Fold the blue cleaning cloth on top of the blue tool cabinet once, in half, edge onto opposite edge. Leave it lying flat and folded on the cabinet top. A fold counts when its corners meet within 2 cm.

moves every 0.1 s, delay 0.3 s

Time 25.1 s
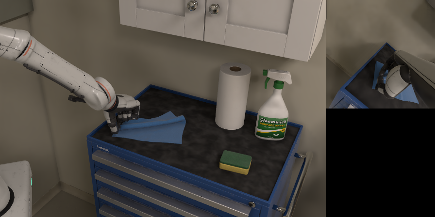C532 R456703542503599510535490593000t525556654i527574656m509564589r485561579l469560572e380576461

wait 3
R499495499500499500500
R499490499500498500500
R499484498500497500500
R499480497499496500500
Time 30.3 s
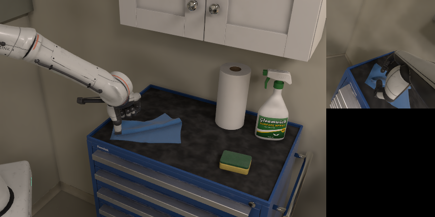C532 R458694535501600509498491600016t524540654i524593656m509562606r486557594l470556585e383577460

R530498521498486500500
R531500523498486499500
R531503523499485499500
R530505523499485499500
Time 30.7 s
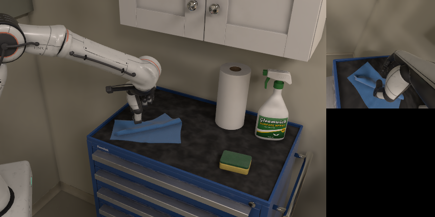C532 R471691543499600504478495598016t524540654i524593656m509562606r486557594l470556585e399583468

R530507524499486499500
R528509523499487498500
R524510520500488498500
R519511517500490499500
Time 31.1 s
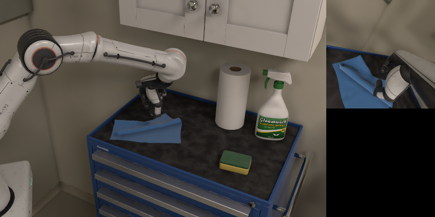C532 R486693554499600501454499589016t524540654i524593656m509562606r486557594l470556585e417597478

R514512514500493499500
R509511510501495499500
R504508505
R501505501
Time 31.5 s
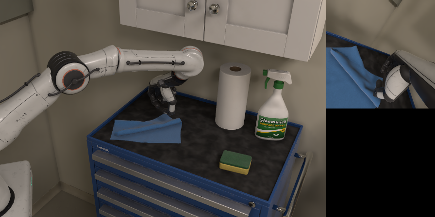C532 R496698563500600499439500580016t524540654i524593656m509562606r486557594l470556585e430617488

R499502500500500499500
hold
hold
hold
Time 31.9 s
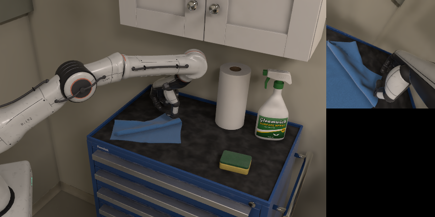C532 R498702565500600500437500578016t524540654i524593656m509562606r486557594l470556585e434625491

R500499499
R500501500
R500503500500501500500
R500504501
R500503501
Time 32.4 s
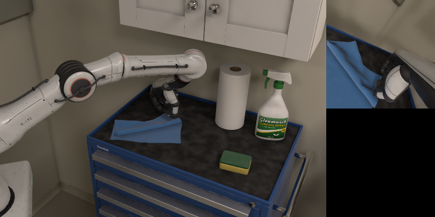C532 R498702566501600500437501577016t524540654i524593656m509562606r486557594l470556585e434625491

R500503501
R500503500
R500504501
R500504502
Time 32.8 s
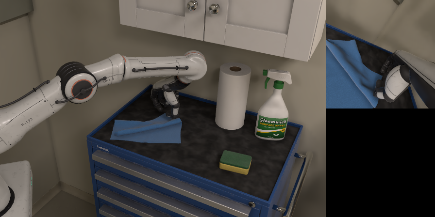C532 R498704566500600499437501578016t524540654i524593656m509562606r486557594l470556585e434627492

R499504502
R499503502
R499503502
R499503502
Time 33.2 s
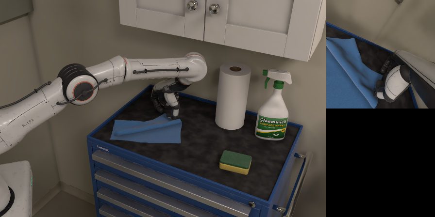C532 R499705567500600499437501578016t524540654i524593656m509562606r486557594l470556585e435629493

R499499498
Ri499502501
hold
hold
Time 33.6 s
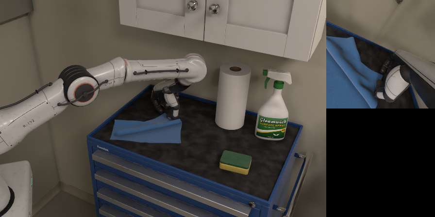C532 R498707569501600499437501578015t524540654i525592655m509562606r486557594l470556585e435630493

Ri500501501
hold
hold
Ri499501501
R499501499
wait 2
Rt500504501i500496501
Rt500505500
R500501498t500504500i500495500
Rt500502500i501495500
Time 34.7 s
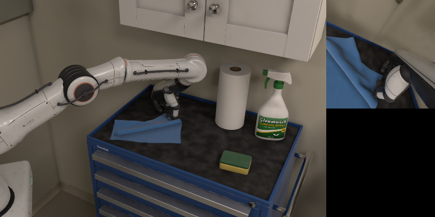C532 R498707569500600500437501578016t524540654i524593656m509562606r486557594l470556585e435630493

Rt500502500i501495500
Rt500502500i500495500
R499501498t500503500i500496500
Rt500503500i500496500
